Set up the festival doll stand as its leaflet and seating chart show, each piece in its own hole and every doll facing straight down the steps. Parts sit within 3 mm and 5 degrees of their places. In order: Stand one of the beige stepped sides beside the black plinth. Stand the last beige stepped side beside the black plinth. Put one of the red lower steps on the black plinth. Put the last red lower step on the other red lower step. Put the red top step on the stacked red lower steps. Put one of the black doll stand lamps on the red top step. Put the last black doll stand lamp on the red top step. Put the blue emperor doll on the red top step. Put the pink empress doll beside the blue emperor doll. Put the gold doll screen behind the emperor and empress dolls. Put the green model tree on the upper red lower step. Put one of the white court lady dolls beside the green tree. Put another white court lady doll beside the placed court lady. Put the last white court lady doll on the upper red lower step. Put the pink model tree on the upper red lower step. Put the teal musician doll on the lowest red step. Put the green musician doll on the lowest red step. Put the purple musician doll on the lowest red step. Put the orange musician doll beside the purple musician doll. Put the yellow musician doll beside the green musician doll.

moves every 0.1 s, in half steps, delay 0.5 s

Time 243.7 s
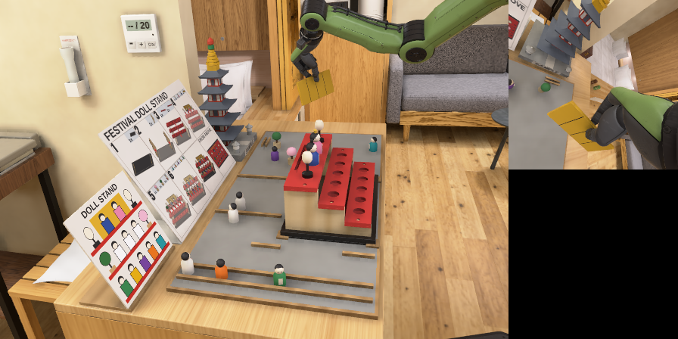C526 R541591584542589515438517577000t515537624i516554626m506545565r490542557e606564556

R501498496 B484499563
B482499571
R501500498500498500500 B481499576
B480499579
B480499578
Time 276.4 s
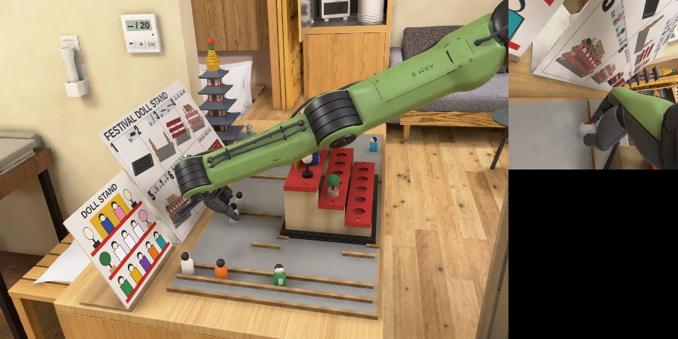C526 R479638477553581524459500591011t515528624i515563626m506544569r490541561e534574447

R502442501e499450502
R502446501e499452502
R503452499e500454500
R503450499e500454500
R503452499e500454500
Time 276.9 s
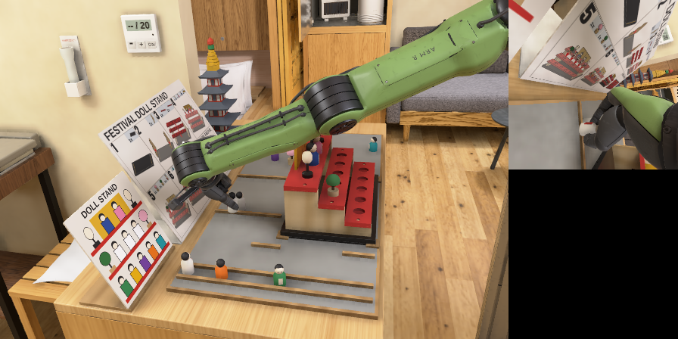C526 R479629477554581524459500591011t515528624i515563626m506544569r490541561e534567447

R503450499e500454500
R503452499e500454500
R503452499e500454500
R502452501e500454500
R503452499e500454500
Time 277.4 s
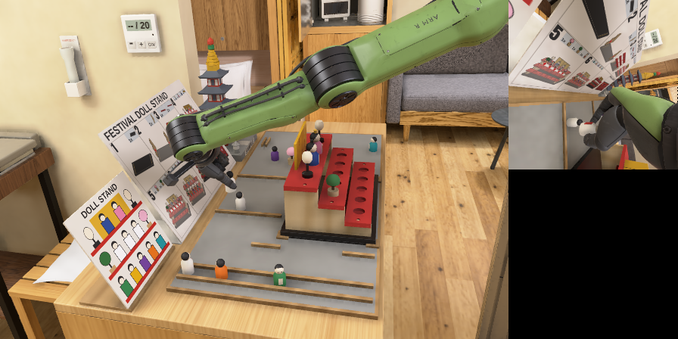C526 R479616477554581524460500592011t515528624i515563626m506544569r490541561e534554448

R503454499t502505499r500500499e500454500
R503462499e501456498
R502472501e501466498
R502486501e501482498
hold
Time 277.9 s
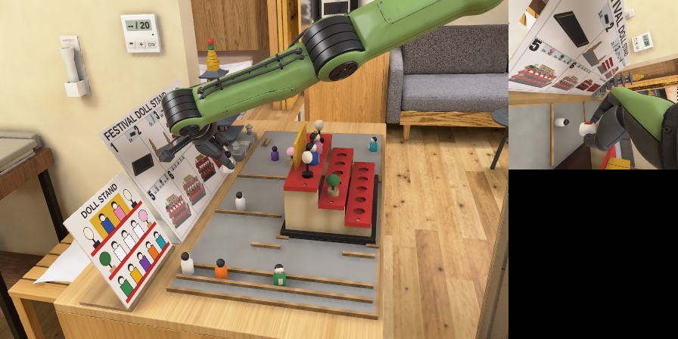C526 R479602477554581524460500591011t515528624i515563626m506544569r490541561e534539448

hold
hold
B500500507
B500500523
R501498496t499505499 B500500542
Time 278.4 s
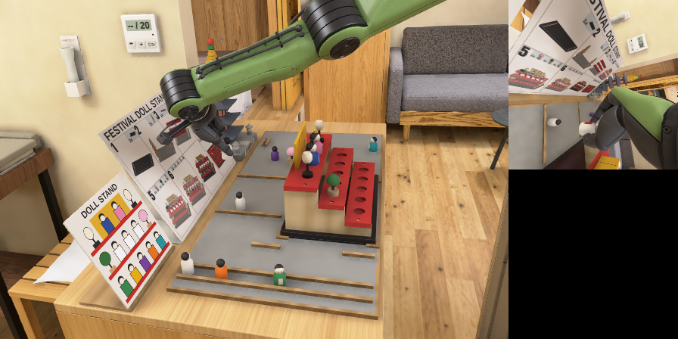C526 R479596477553581524459500591011t516528625i515563626m506544569r490541560e534532447

B500500555
R501498491 B500500559
B500500552
B500500537
B499500517
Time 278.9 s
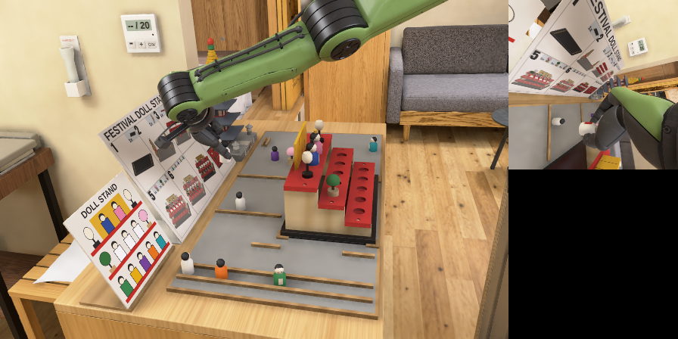C526 R477596467552581526454500589011t516528625i515563626m506544569r490541560e534532440

R500500507 B495500503
R499500509 B486500498
B476500499
B465500500
R504496505 B456500500
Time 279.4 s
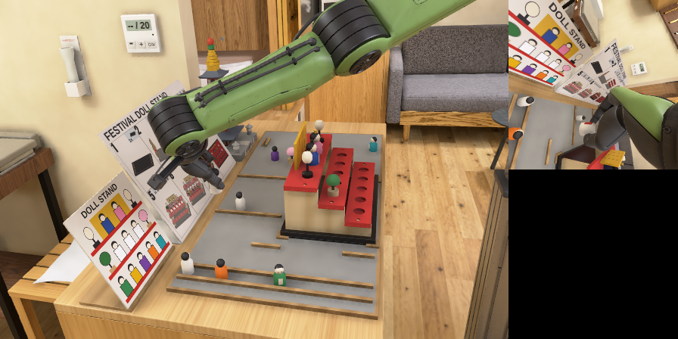C526 R476596437547581535441500581011t515528625i515563626m506544569r490541560e535532421

B448500500
B442500500
B436500500
B431500501
B428500501
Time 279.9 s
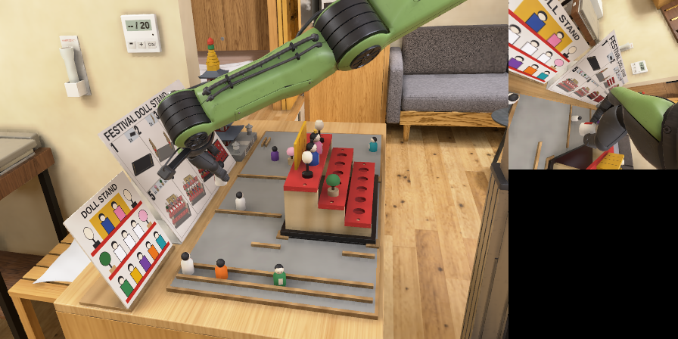C526 R478596449547581535441500581011t515528624i515563626m506544569r490541560e537532430

B428500500
B428500500
B431500500
B435500500
B440500500
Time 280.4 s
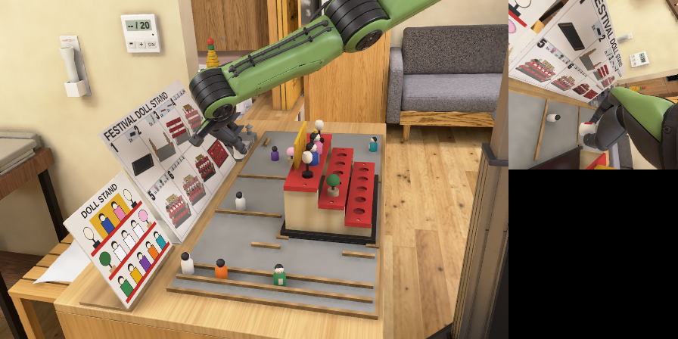C526 R488596484547581534441500581011t515528624i515563626m506544569r490541560e547532467

B447500500
B454500500
B463500500
B473500500
B484500500
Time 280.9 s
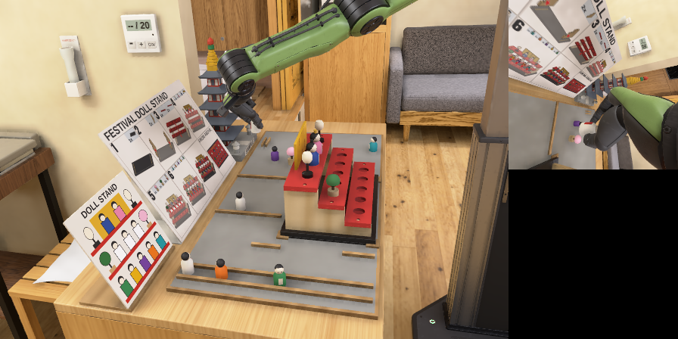C526 R496596515547581534441500581011t515528624i515563626m506544569r490541560e555532494

B493500500
hold
hold
hold
hold
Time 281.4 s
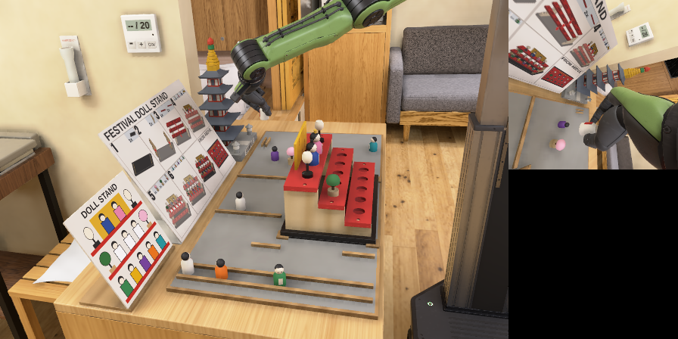C526 R501596535547581534441500581011t515528624i515563626m506544569r490541560e561532517

R498496503
R476484500500492507500
R450466499500484517500
R427444493500474524500
R415426485500468529500
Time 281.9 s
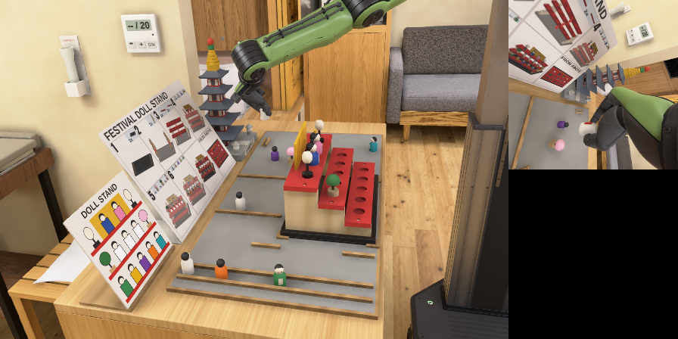C526 R501596535547581534441500581011t515528624i515563626m506544569r490541560e561532517

R415414475500462532500
R435428475502468526500
R468460483501482516500
R490488493
hold
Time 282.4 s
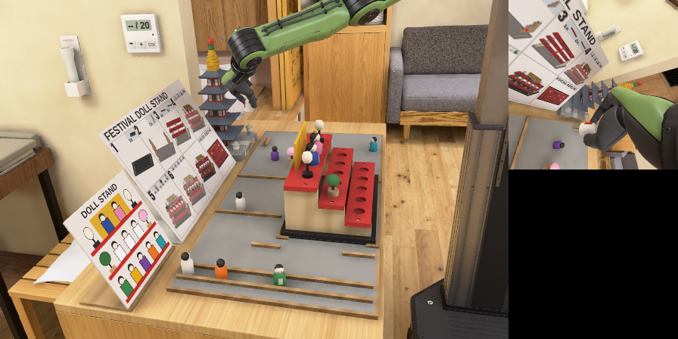C526 R487586534528587541429490570011t515528624i515563626m506544569r490541560e560530523

R500502500
hold
hold
R490484493501492506500
R477466484502484511500
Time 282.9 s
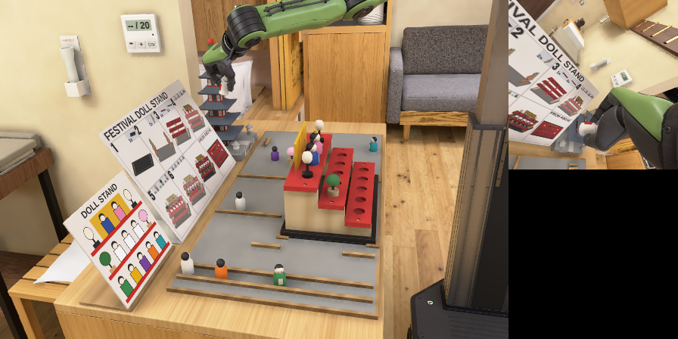C526 R477576531510589544421480559011t515528624i515563626m506544569r490541560e559529528

R463444472503474517500
R461432461504468519500
R464424451505464521500
R469422442507462522500
R479424435507460522500
R487428430508460520500
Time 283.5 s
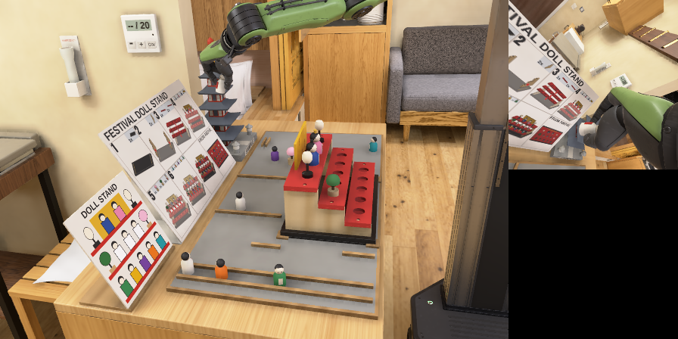C526 R475573529505589545419477554011t515528624i515563626m506544569r490541560e559528529

R498434426509458518500
R507438420512456518500
R518446418513456516500
R525454418513456513500
R534466415514456512500
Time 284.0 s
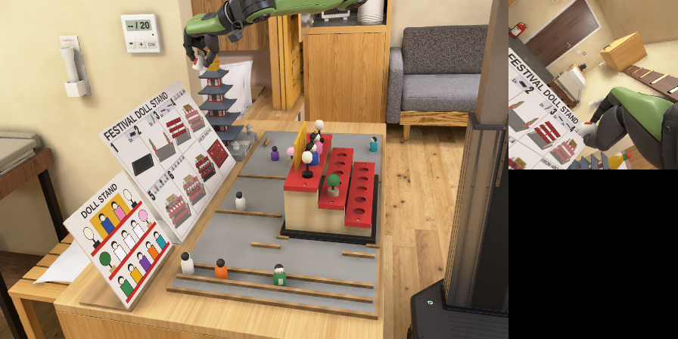C526 R465553515471584546412458522011t515528624i515563626m506544569r490541560e557523537

R543476416515456510500
R551488416516454509500
R554494418517454507500
R563506422518456505500
R571516428518456502500
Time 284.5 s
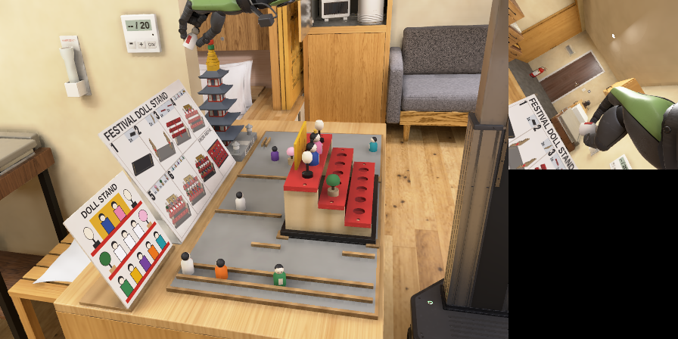C526 R467538494443573538418445483011t515528624i515563626m506544569r490541560e556517543

R574530434519456501500
R576540443520458499500
R577548451521460498500
R577554456521460495500
R574564463522462493500
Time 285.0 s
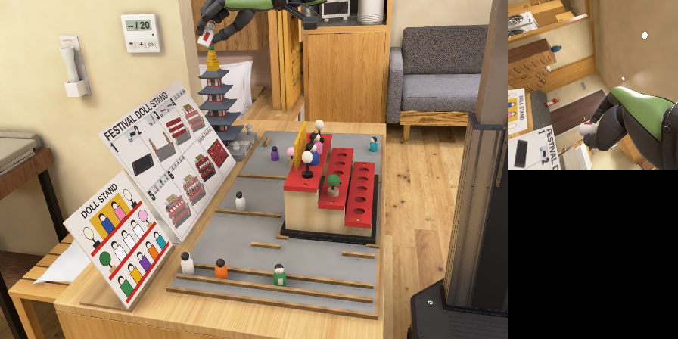C526 R481536472426563522437446444011t515528624i515562626m506544569r490541560e555510547

R574574473522466493500
R570578490522468493500
R564578505523470491500
R557580515524472490500
R555582523522476489500
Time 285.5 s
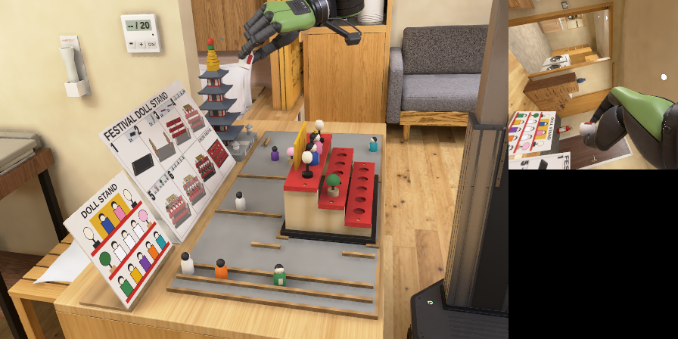C526 R500547458422562505463460416011t515528624i515563626m506544569r490541560e555509548

R553582529522478489500
R553582532522476486500
R554578535522476486500
R552574538522476486500
R550570540521476488500
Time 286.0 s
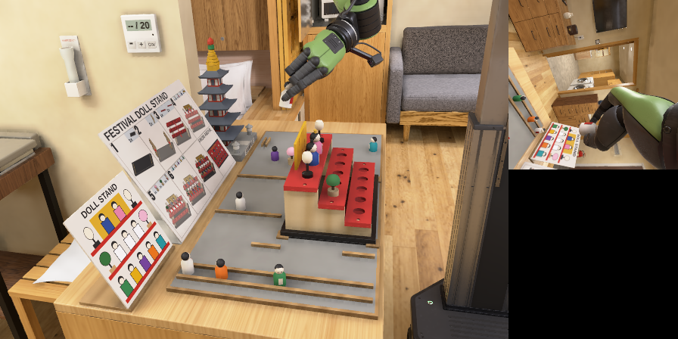C526 R516565457425566498483478404011t515528624i515563626m506544569r490541560e556510550

R548566540519476486500
R546564539516474487500
R539556534513472487500
R525542524507474493500
R509526511502478497500
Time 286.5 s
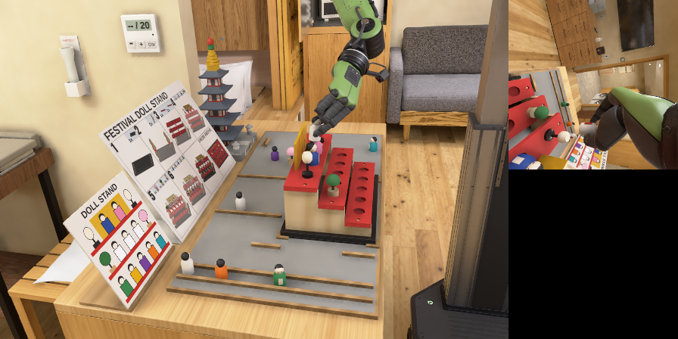C526 R531587466434575497505500400011t515528624i515563626m506544569r490541560e556508552

R501512503498488499500
hold
hold
hold
R500504500
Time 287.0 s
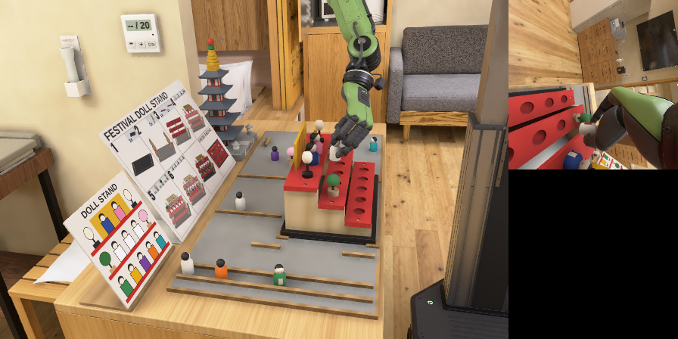C526 R541602474442581491529510405011t515528624i515563626m506544569r490541560e558511556

R500518500e500518500
R500534500e500532500
R501542498e498540499
R501538498e499536497
R501524498e498522499
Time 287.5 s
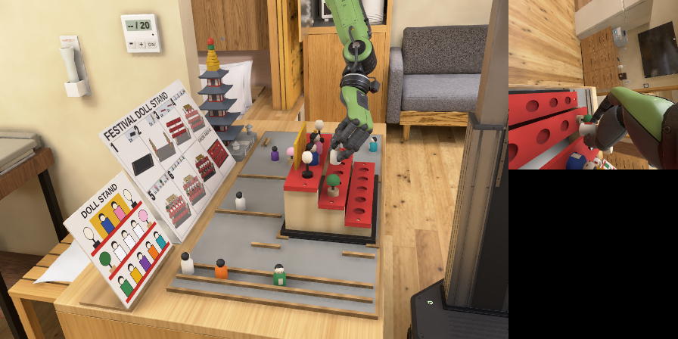C526 R541603474443581488532509406011t515528624i515563626m506544569r490541560e558512556

hold
hold
hold
hold
hold
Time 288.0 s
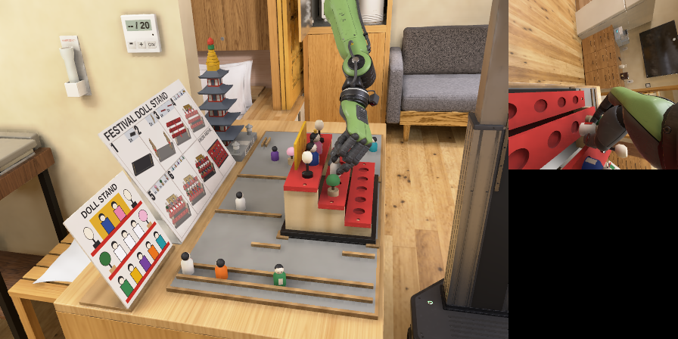C526 R541611474443581488532509406011t515528624i515563626m506544569r490541560e558519556

R499510502494500498500
R499520504489502495500
R502518504
hold
R501500498499500502500
Rt501506499
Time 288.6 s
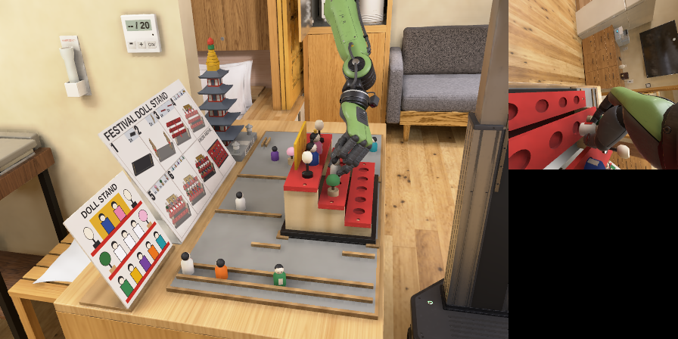C526 R541611474443581488532509406011t515528624i515563626m506544569r490541560e558520556

hold
hold
hold
hold
R500502500498502499500
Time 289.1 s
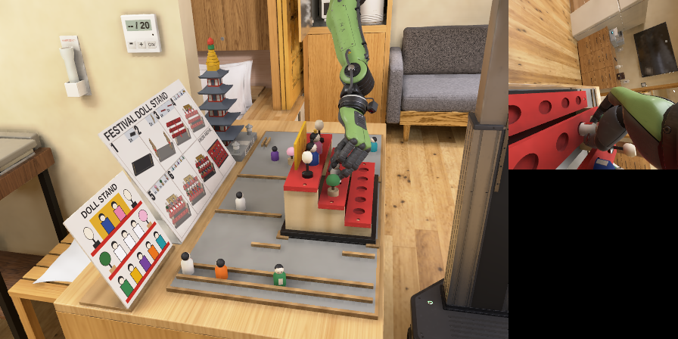C526 R541614474444582485531503405011t515528624i515563626m506544569r490541560e561528561

R500504500
R503504499497502498500
R503506499497500501500
R502506501497500501500
R500506500497500501500
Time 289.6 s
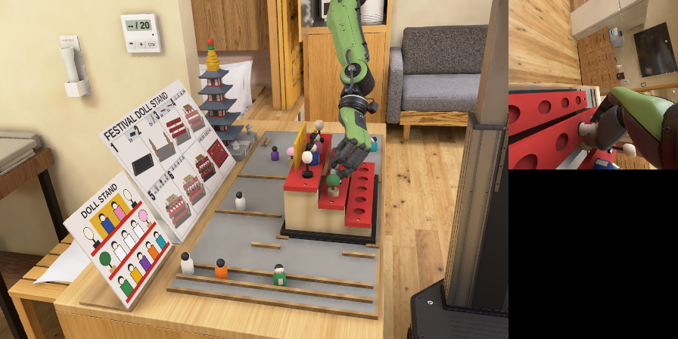C526 R541614474444582485531503405011t516528625i515563626m506544569r490541560e561528561

hold
hold
hold
hold
hold
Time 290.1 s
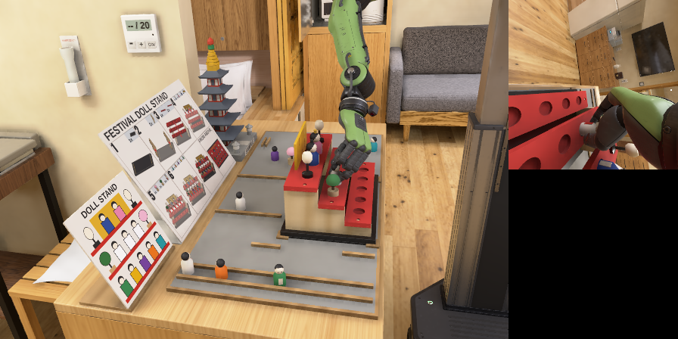C526 R541616474444581483530501405011t515528625i515563626m506544569r490541560e563531563

R500502500t500503499i500497499
R500504500499500502500t499500500i500499500
R500504500t500498500i500502500
Rt500497500i500503500
R504494501502502497500t501496500i500504500
R511486502506502495500t500497500i499506500m500500501r500500501
R522470503514506500500t500499500i500504500m500500502r500499503
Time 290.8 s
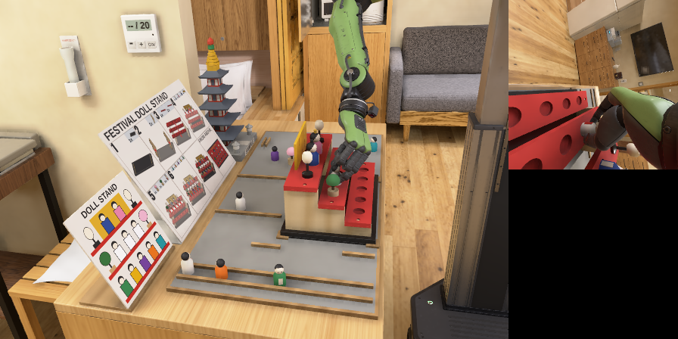C526 R541616474444581483530500405011t515527625i515563626m506544569r490541560e564533564

R529458503520510509500t500501500r500499504
R525468503515508510500m500500502r500500504
Rm500500502r500500503
R501498503m500500502
Rm500500502
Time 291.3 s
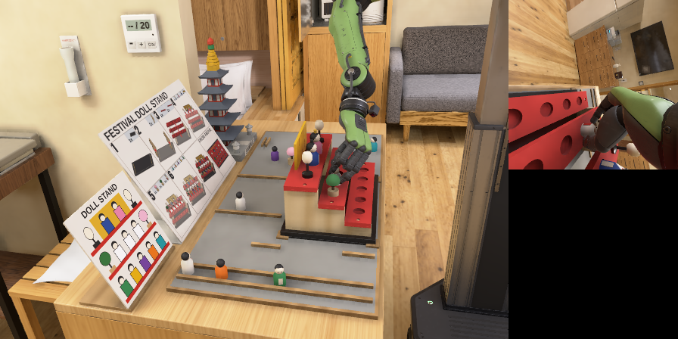C526 R542615474445583486529502404018t515523625i515568626m507544569r490541561e561527561

Rm500500502
hold
hold
hold
R511492498499508494500t500498500i500502500
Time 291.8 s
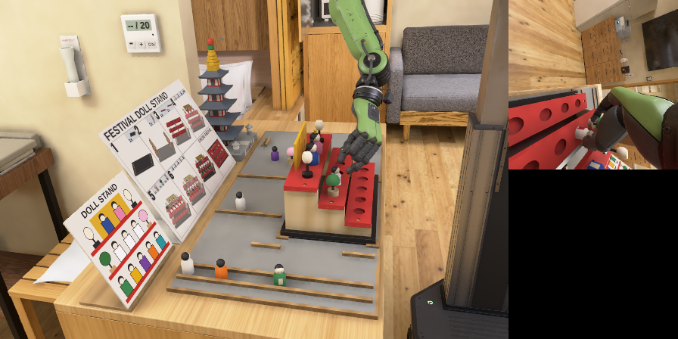C526 R546610475441580495524512404018t516524625i515570626m507544572r490540566e558520556

R522486493497516486500
R542488488492518473500
R562496484488516460500
R570500487489512456500
R567498490492510456500
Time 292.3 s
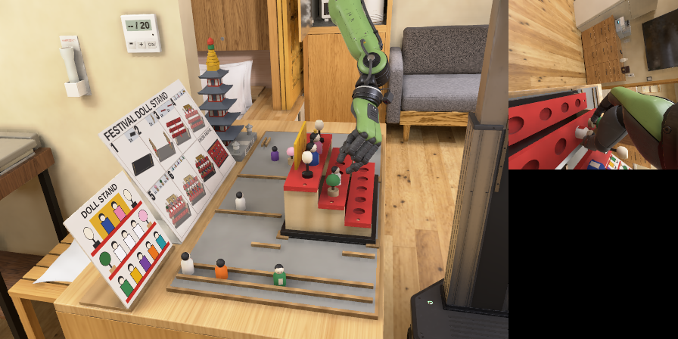C526 R546610475441581495524512404018t516524625i515570626m507544574r490540566e557519555

R563496493495510458500
R547498496497508469500
R522498496
R506500499
hold
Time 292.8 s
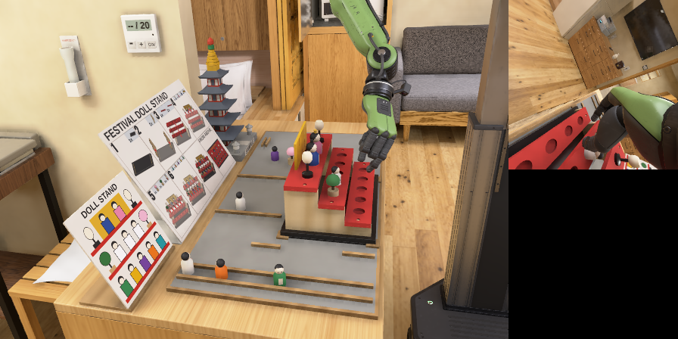C526 R558609472463593496513501401021t515522625i515572626m507544574r490540566e555514551

hold
R511498498500502493500
R525496495500504486500
R536496498500506478500
R540496498503506475500
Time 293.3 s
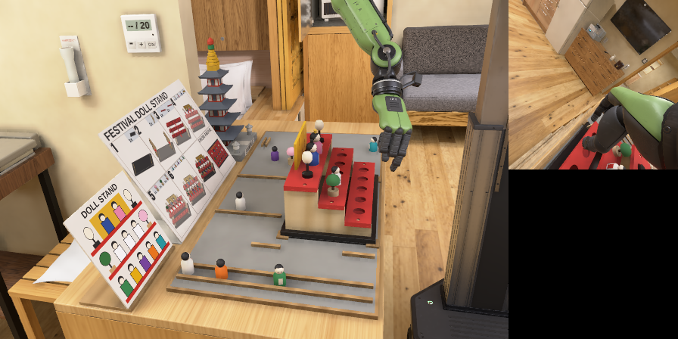C526 R568608471483598495507496400021t515522625i515572626m507544574r490540566e554511548

R543494501502508472500
R543492501504508473500
R544492503504508473500
R544492503504506473500
R544490503505508475500
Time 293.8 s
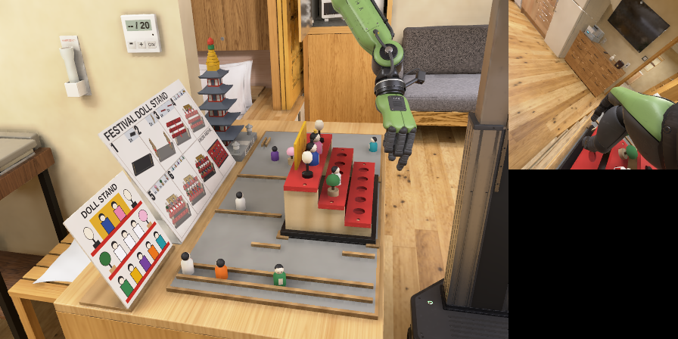C526 R574608471494600495503495400021t515522625i515572626m507544574r490540566e554509546

R543488505507508476500
R538490504506506477500
R531494504505506479500
R518498502
hold
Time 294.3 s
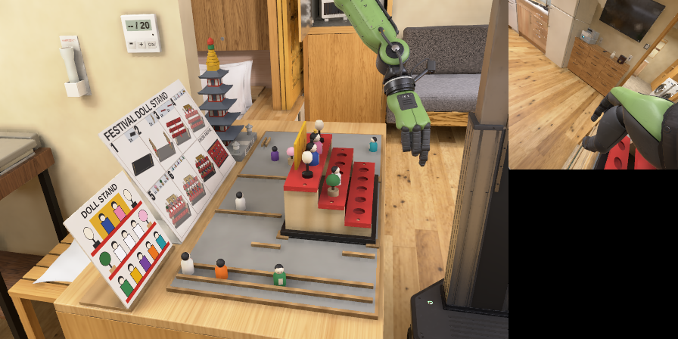C526 R585606471516599497496498400021t515522625i515572626m507544574r490540566e553507543

hold
R500500500
hold
B502500500
B509500500
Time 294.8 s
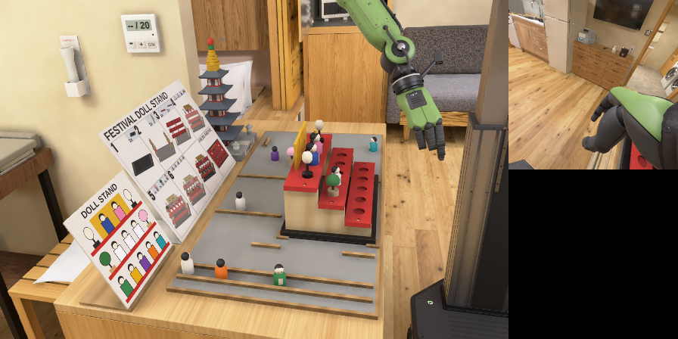C526 R594604473533594500491504401021t515522625i515572626m507544574r490540566e553506540

B519500500
B530500500
B540500500
B549500500
B556500500
B562500500
B567500500
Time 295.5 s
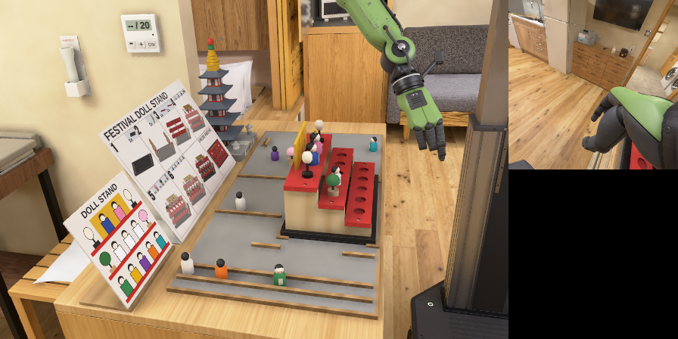C526 R593604469533594500491503400021t515522625i515572626m507544574r490540566e551506534

B570500500
B572500500
B571500500
B569500500
B566500500
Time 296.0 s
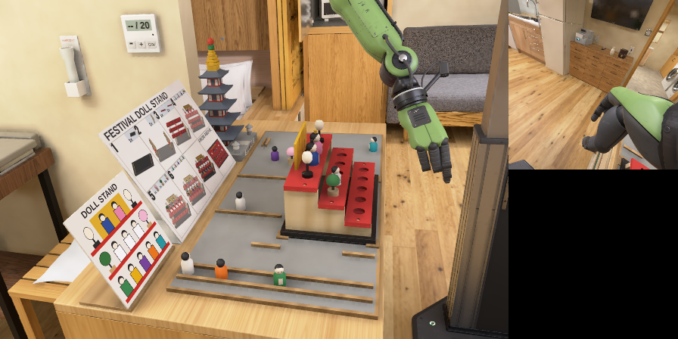C526 R586604441533594500491503400021t515522625i515572626m507544574r490540566e544506505

B562500499
B555500499
B547500500
B538500500
B528500500
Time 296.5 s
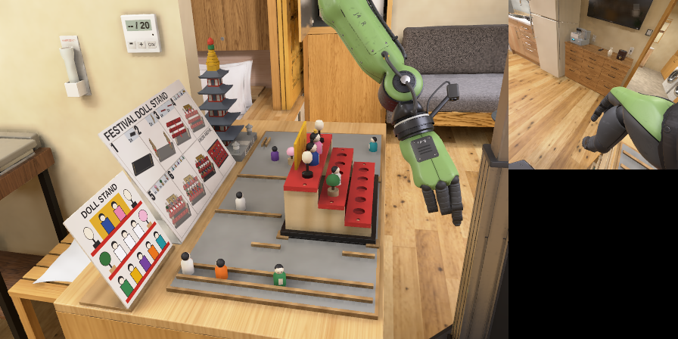C526 R576604406533594501491504400021t515522625i515572626m507544574r490540566e534506470

B518500500
hold
hold
hold
hold
